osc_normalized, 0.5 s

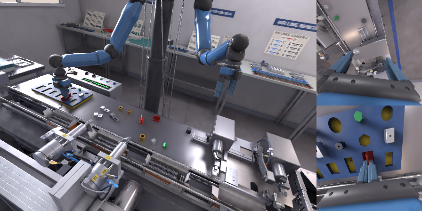R 296 -659 939, 0 0 -100, 58 82 0, 4. L 661 161 1185, 21 -2 -98, -38 92 -10, 94. Base. Camera 1206 -317 1523, -78 23 -58, 20 97 12

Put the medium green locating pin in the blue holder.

[0.002, 0.002, 0.006, 0.000, 0.000, 0.000, 0.30, 0.000, 0.000, 0.000, 0.000, 0.000, 0.000, -1.00, 0.000, 0.000, 0.000]
